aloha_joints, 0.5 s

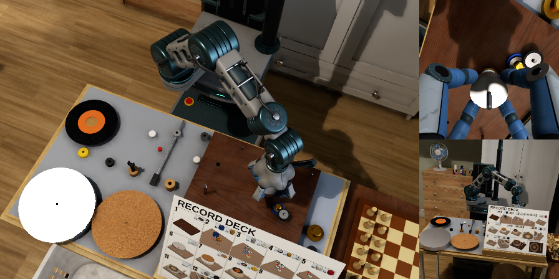R joints 14 -77 33 84 0 63 76, 426 354 881, 0 0 -100, 97 -25 0, 50, tips 0 -36 157, 36 0 157, 0 34 157, -34 0 157. Torso joints 530. Base. Camera 907 370 2053, -41 -18 -89, -42 91 1
[0.247, -1.340, 0.578, 1.469, 0.007, 1.094, 1.335, 0.31, 0.000, -0.036, 0.157, 0.036, 0.000, 0.157, 0.000, 0.034, 0.157, -0.034, 0.000, 0.157, 0.530, 0.000, 0.000, 0.000]

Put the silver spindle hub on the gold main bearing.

[0.249, -1.342, 0.581, 1.473, 0.006, 1.086, 1.335, 0.22, 0.000, -0.025, 0.154, 0.021, 0.001, 0.152, 0.000, 0.018, 0.152, -0.022, 0.001, 0.153, 0.530, 0.000, 0.000, 0.000]
